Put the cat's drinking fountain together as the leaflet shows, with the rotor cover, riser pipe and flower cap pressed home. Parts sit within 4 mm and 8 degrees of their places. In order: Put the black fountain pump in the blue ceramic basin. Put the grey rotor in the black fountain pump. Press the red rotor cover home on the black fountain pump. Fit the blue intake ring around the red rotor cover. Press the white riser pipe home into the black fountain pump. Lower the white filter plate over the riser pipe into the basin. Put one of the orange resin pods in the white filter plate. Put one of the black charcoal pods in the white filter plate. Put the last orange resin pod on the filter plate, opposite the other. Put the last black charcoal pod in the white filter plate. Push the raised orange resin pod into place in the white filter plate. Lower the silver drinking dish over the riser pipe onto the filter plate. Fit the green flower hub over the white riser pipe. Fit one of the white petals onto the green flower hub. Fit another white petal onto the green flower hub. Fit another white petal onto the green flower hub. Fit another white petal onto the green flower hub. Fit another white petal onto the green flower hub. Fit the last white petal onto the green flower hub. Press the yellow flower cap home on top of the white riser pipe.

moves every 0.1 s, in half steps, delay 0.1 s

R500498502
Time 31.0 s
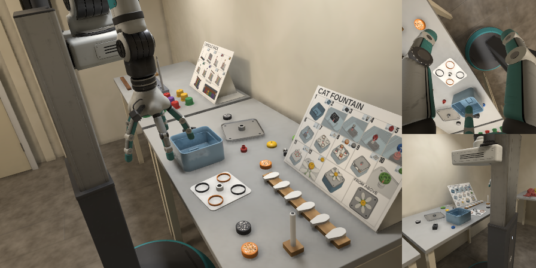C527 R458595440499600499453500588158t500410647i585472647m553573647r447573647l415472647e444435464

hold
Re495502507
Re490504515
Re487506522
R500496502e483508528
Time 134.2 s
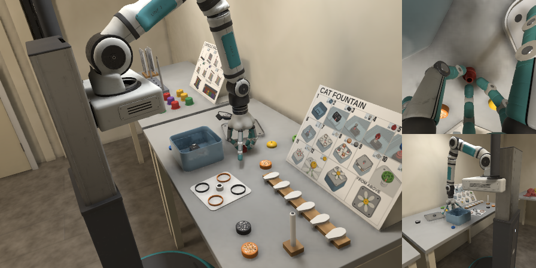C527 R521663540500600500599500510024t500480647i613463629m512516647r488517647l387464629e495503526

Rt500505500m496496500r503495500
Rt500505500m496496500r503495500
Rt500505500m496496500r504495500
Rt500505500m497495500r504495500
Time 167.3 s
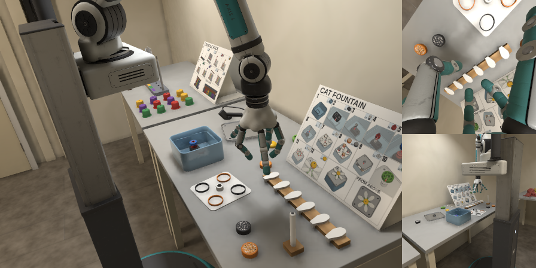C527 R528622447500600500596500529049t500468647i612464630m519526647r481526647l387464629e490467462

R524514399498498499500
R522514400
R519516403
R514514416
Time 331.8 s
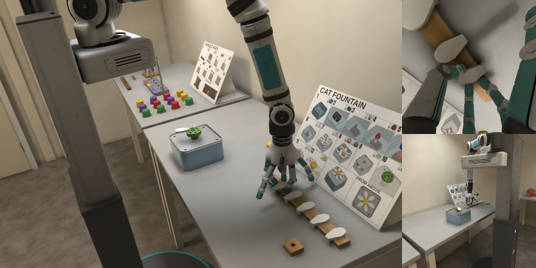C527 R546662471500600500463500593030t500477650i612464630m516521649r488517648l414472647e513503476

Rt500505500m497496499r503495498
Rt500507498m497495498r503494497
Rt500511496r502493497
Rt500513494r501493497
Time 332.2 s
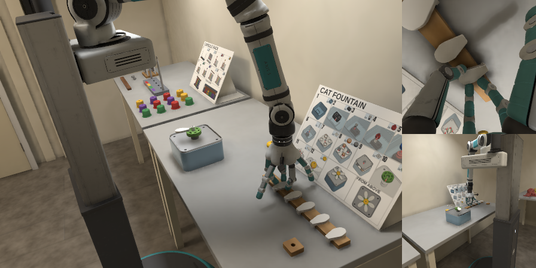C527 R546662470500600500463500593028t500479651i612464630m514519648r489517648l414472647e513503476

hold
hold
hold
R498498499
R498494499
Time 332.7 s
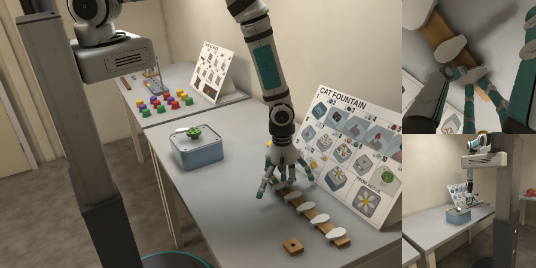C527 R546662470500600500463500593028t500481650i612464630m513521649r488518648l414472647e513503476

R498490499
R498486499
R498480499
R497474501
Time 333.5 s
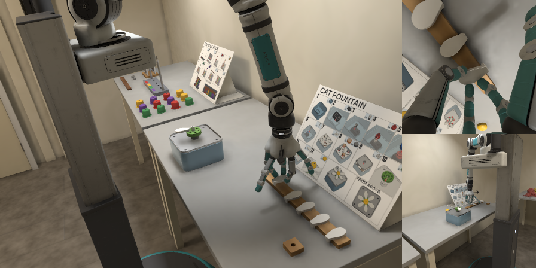C527 R546655470500600500463500593028t500481650i612464630m513521649r488518648l414472647e512496476

hold
hold
R489474509500508500500
R477448518500520500500
R466434527500532500500
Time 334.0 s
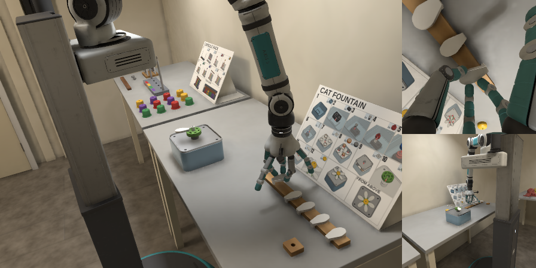C527 R544651472500600500467500594028t500481650i612464630m513521649r488518648l414472647e511490477

R456436532500540500500
R453452535500544500500
R454472533500546500500
R452480531499544502500
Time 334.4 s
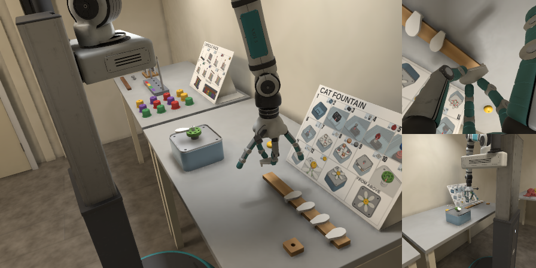C527 R535640479501600500497500600028t500481650i612464630m513521649r488518648l414472647e508478482

R452480531499544502500
R452482531502544501500
R452482533502544501500
R454482531500546500500
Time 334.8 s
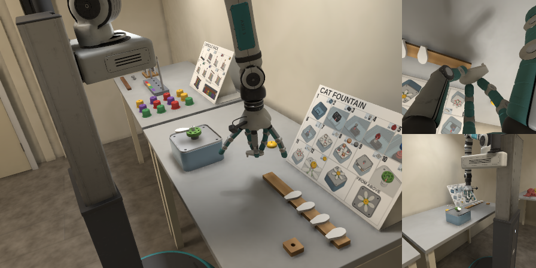C527 R525636485500600500531500595028t500481650i612464630m513521649r488518648l414472647e506472487

R454482531500546500500
R452482533500544500500
R452482533500544500500
R454482531500544500500
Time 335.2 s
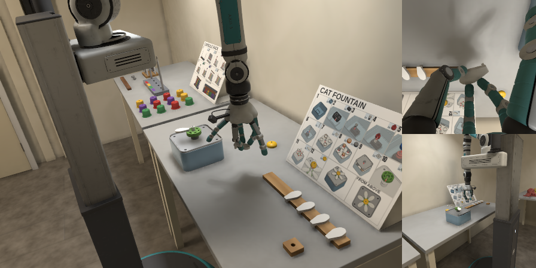C527 R515632493500600500561500579028t500481650i612464630m513521649r488518648l414472647e504468493

R454480531500544500500
R454482533502544501500
R451486535503544499500
R446494537503544497500t500498501
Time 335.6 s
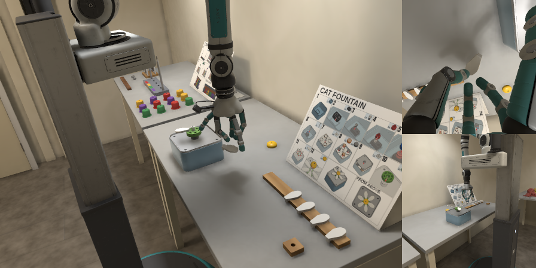C527 R505629500501600499584500554014t500491645i612464630m512516647r489511646l414472647e501464501

R445498541503544497500
R442500542503544497500
R442500542504544495500
R440500542504546495500
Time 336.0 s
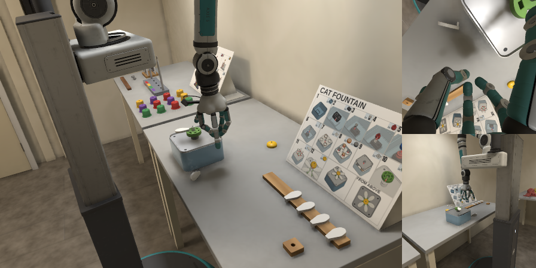C527 R493628509503600500597497524015t500488647i612464630m512515647r489511645l414472647e498464513

R440498542503546497500
R441498540501544496500
R441498540502544494500
R443498540504544495500
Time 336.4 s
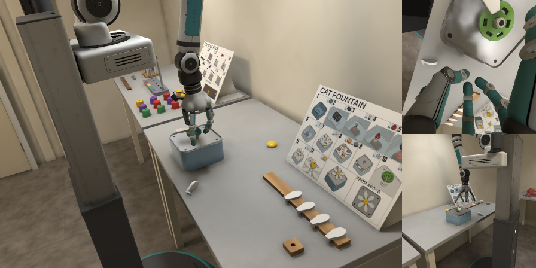C527 R480628519507600499599493489015t500488647i612464630m512515647r489511645l414472647e491466531

R443500538504544495500
R447500535504542495500
R452500531502536494500
R466504521499526489500
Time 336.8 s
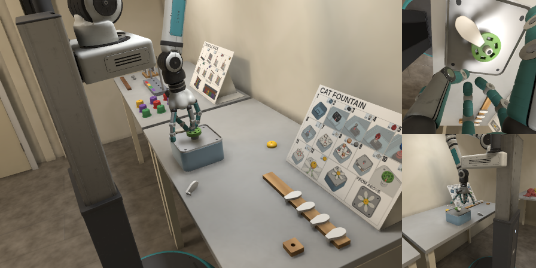C527 R469628528511599498590489459015t500488647i612464630m512515647r489511645l414472647e477468549

R480506508499518485500
R489506501499512485500
R492504498497508489500
R494504500499506491500
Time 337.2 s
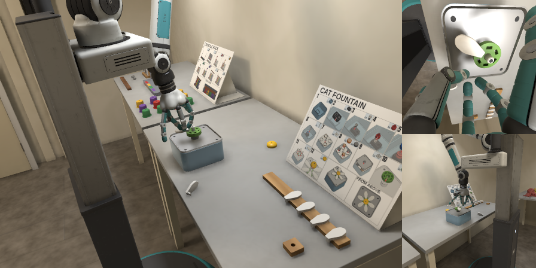C527 R465630530520598495583480448015t500488647i612464630m512515647r489510645l414472647e469471558

R496504501501504492500
R496508499499502496500
R497508497499502497500
R499504497
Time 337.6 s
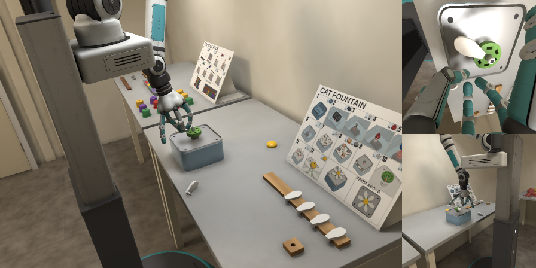C527 R464631530525597493580475445015t500488647i612464630m512515647r489510645l414472647e463475563

hold
hold
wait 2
R499500496
R500500494
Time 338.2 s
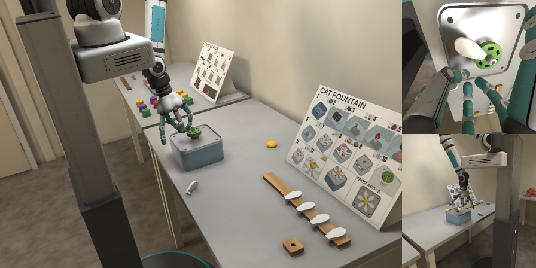C527 R464632530526596493580475445015t500488647i612464630m512515647r489510645l414472647e463475563

hold
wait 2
Rt500496500m501503500r500504500
hold
Rt500496500m502503500
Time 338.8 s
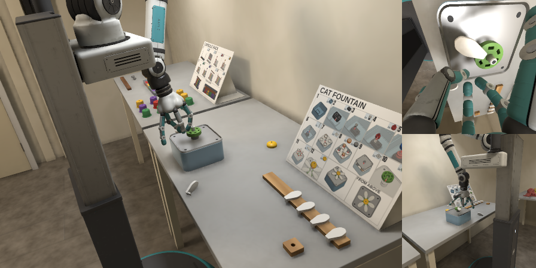C527 R464632530526596493580475445017t500486647i612464630m512516647r490512645l414472647e463475563

Rt500496500m502502500r499503500
Rt500496500m502502500r498503500
Rt500496500m502502500
Rt500496500m502502500r498502500
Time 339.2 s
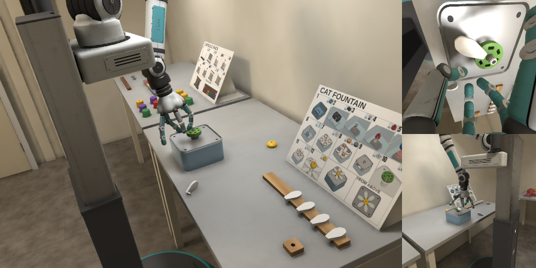C527 R464632530526596493580475445024t500482647i612464630m514519646r489515645l414472647e463475563

Rt500496500m502502500r498502500
Rt500496500m502502500r498502500
Rt500496499m501503500r498503500
Rt500496499m501503500r498503500
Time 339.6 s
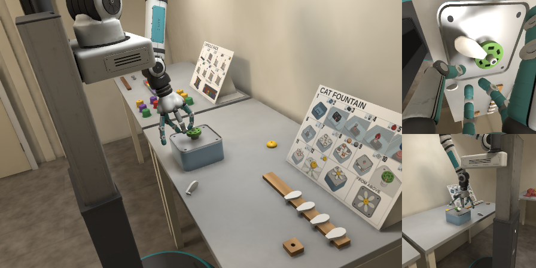C527 R464632530526596493580475445033t500476647i612464630m516521646r486518645l414472647e463475563

Rt500495500m502503500r498503501
R501498498501500503500t500494501r498504501
R505488497503500509500t500493501m502503500r498504501
R513480494505496518500m502503500r498504501
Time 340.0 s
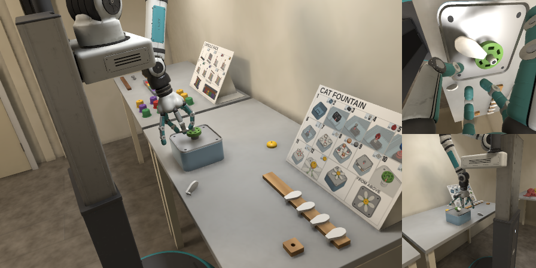C527 R464632530524597493580476445042t500470646i612464630m518525646r484522646l414472647e466473560

R521478488504482520500m502503500r497503501
R525484483501468515500r497503501
R521490480499458510500r497503500
R518496476498454506500r498503500
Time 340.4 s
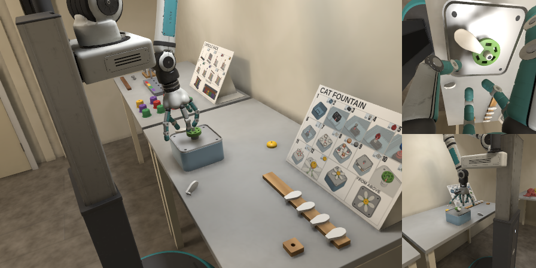C527 R468628528513599497589487456050t500466647i612464630m520527646r482525647l414472647e477468549

R518498476499454504500
R520498477498456506500
R520498477498456506500
R520498477499454504500
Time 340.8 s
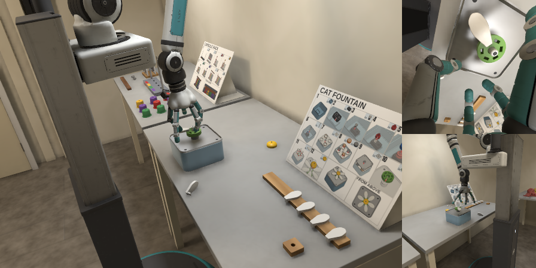C527 R473628523508600500599492493053t500466647i612464630m520528647r480528647l414472647e488466536

R518498476499454504500
R518498476497454503500
R520498477497454503500
R520498477499456504500
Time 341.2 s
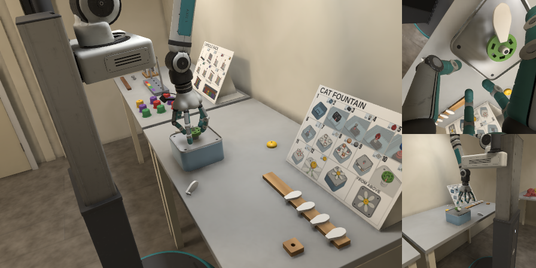C527 R476627519505600501597494524053t500466647i612464630m520528647r480528647l414472647e492466529

R518498476498456506500
R518498476496454505500
R516500476497454503500
R514502477499456502500
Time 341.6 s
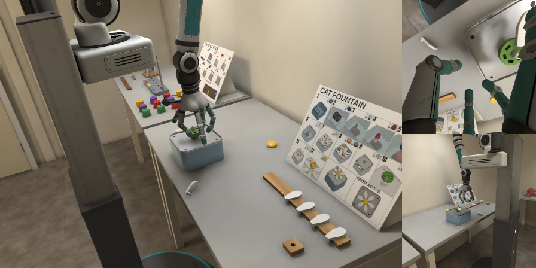C527 R481627514502600500583498556053t500466647i612464630m520528647r480528647l414472647e496464521

R508502475499454502500
R502504473500454500500
R498506472500454500500
R497506472498454499500
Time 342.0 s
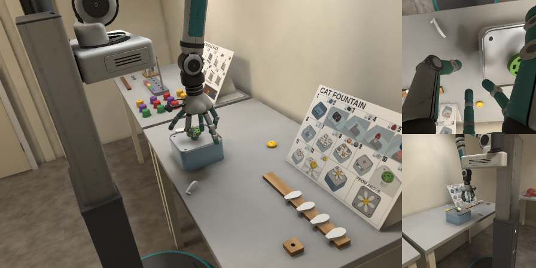C527 R483628509500600501559499581053t500466647i612464630m520528647r480528647l414472647e499465514

R498506474498454499500
R498506474500454500500
R498506472500454500500
R498506472500454500500
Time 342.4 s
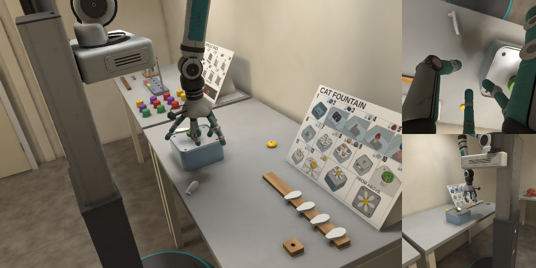C527 R483630503500600500523500597053t500466647i612464630m520528647r480528647l414472647e502468506

R498508474500454500500
R498508474500456500500
R498506474501456498500
R498506474501454498500
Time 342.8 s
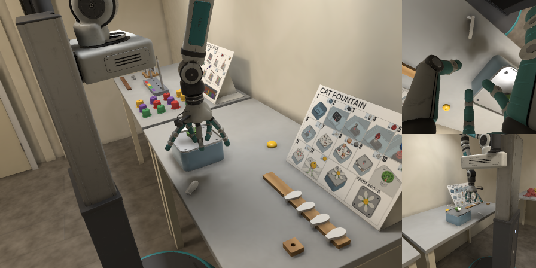C527 R482632498500600500493500600053t500466647i612464630m520528647r480528647l414472647e504470500

R497506472498454499500
R498506472498454499500
R498510474500454500500
R493518477500454500500
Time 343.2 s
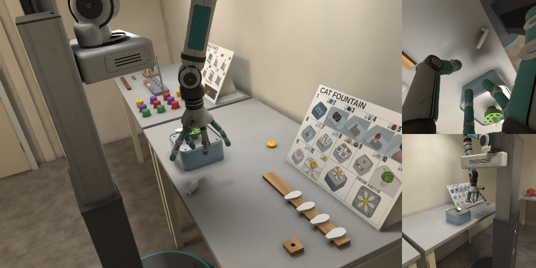C527 R482633492500600500455500589053t500466647i612464630m520528647r480528647l414472647e506472491

R482544486500460500500
R473566493500468500500
R472566497498476499500
R475554498498482499500
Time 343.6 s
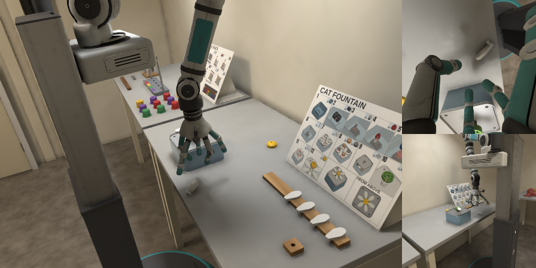C527 R478644489500600500432499573053t500466647i612464630m520528647r480528647l414472647e512487488

R480542498501488498500
R484532497501492498500
R490516497500494500500
R496504499
